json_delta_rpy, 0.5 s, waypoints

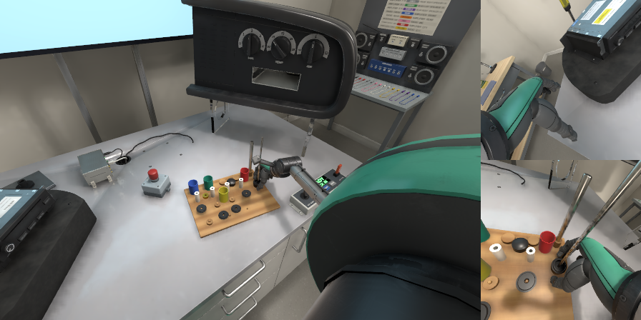R 479 -532 791, 19 24 -95, 77 -63 -1, 45, tips 15 17 124, 24 77 125, 6 77 125, -10 41 66, -21 39 59. L 449 280 947, -1 0 -100, -82 -57 1, 96, tips 15 12 123, 21 -106 124, 4 -106 125, -13 -107 122, -28 -104 102. Base. Head -42 38. Camera 81 -58 1412, 56 -53 -64, -67 -74 3

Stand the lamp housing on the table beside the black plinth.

{"right": {"position": {"x": 0.2, "y": 0.2, "z": -0.7}, "rotation": {"roll": -0.1, "pitch": 0.0, "yaw": 0.0}, "grip": 0.29, "thumb": {"thumb_x": 0.1, "thumb_y": 5.8, "thumb_z": 0.0}, "index": {"index_x": 0.0, "index_y": -11.4, "index_z": 0.0}, "middle": {"middle_x": 0.0, "middle_y": -11.4, "middle_z": 0.0}, "ring": {"ring_x": -0.1, "ring_y": 0.0, "ring_z": -0.4}, "little": {"little_x": 0.3, "little_y": 0.0, "little_z": 0.2}}, "left": {"position": {"x": 0.1, "y": 0.1, "z": -0.1}}}
